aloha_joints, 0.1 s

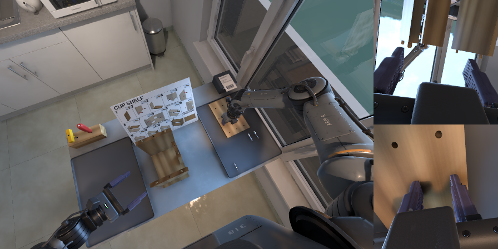R joints 59 40 -121 63 -34 -1 -60, 424 -391 32, 0 0 -100, 0 100 0, 42. L joints 63 85 -125 132 7 12 -143, 271 160 338, 31 -86 -41, 94 34 -1, 88. Torso joints 664. Base. Camera 209 -22 969, 30 -13 -94, -40 -92 0
[1.092, 1.476, -2.173, 2.312, 0.122, 0.211, -2.495, 0.94, 1.038, 0.701, -2.119, 1.098, -0.599, -0.017, -1.054, 0.45, 0.664, 0.000, 0.000, 0.000]

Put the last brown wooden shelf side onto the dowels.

[1.094, 1.483, -2.173, 2.314, 0.117, 0.214, -2.496, 0.94, 1.026, 0.680, -2.108, 1.116, -0.601, -0.048, -1.030, 0.45, 0.663, 0.000, 0.000, 0.000]
